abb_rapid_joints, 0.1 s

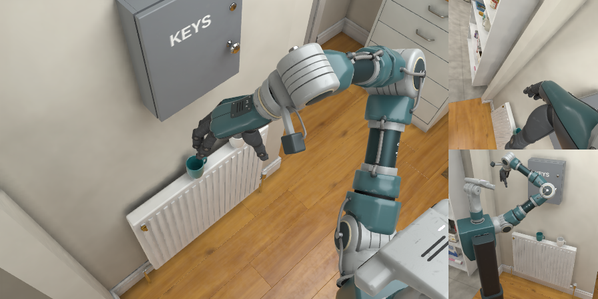R joints 15 123 36 111 122 -89 37, 341 -257 1484, 0 0 -100, 100 0 0, 96, tips 15 -12 123, 21 106 124, 4 106 125, -13 107 122, -28 104 102. Torso joints 825. Camera 329 124 2089, 4 -54 -84, -100 -7 0
MoveAbsJ [15.5,122.8,36.1,110.7,122.0,-88.6,36.6], vmax, fine, tool0;
g_MoveTo 96.0;
Set_thumb [14.9,-11.9,123.1];
Set_index [21.1,105.6,124.2];
Set_middle [3.9,106.2,125.3];
Set_ring [-12.6,106.7,121.6];
Set_little [-28.2,104.3,102.2];
Set_torso [825.0];

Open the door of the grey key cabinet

MoveAbsJ [15.5,122.5,36.1,110.9,121.8,-88.7,36.7], vmax, fine, tool0;
Set_torso [799.7];
